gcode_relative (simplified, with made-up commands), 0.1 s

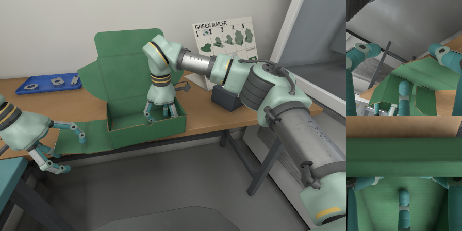R 570 -53 16, 1 -1 -100, -93 36 -1, 44, tips 0 -33 145, 25 14 144, -25 14 144. L 440 225 37, 7 -41 -91, 38 85 -36, 79, tips 0 48 147, 40 -23 147, -41 -24 146. Base. Camera 108 -12 401, 77 -13 -62, -17 -99 0

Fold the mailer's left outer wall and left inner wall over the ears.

T1 G91 G1 X0.0 Y0.0 Z0.0 A0.0 B0.0 C0.0 S53.7
T2 G91 G1 X-3.4 Y-4.5 Z12.5 A1.6 B-2.8 C-7.0 S77.8
